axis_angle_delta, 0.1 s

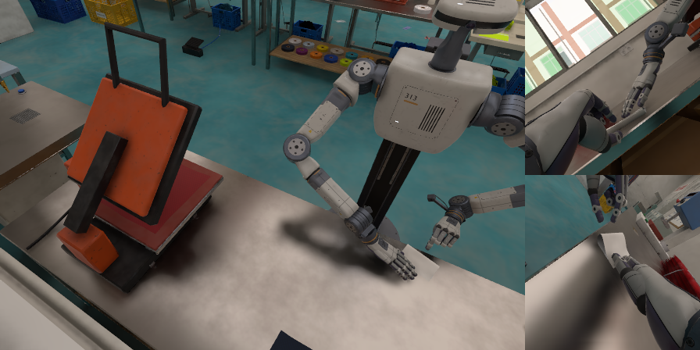R 434 91 721, 17 17 -97, -9 98 16, 30, tips 55 104 75, 27 144 96, 5 154 102, -17 145 97, -40 123 85. L 310 213 778, 74 -18 -64, -62 16 -77, 8, tips 15 -30 124, 15 -63 126, 6 -44 74, -10 -40 67, -22 -39 59. Base. Camera 1077 -57 1712, -60 -33 -73, -50 87 2

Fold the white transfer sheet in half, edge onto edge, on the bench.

right position: 0.0 0.0 -0.3; rotation: -0.99 -0.12 -0.03 0.6; gripper: 2.8; index: 0.1 -0.4 0.4; middle: -0.1 -0.1 0.1; ring: -0.1 -0.1 0.0
left position: 1.9 -0.4 0.0; thumb: 0.0 0.0 0.0; index: 0.0 0.0 0.0; middle: 0.0 0.0 0.0; ring: 0.0 -0.1 0.0; little: 0.0 0.0 0.0
base: 0.0 0.0 0.0
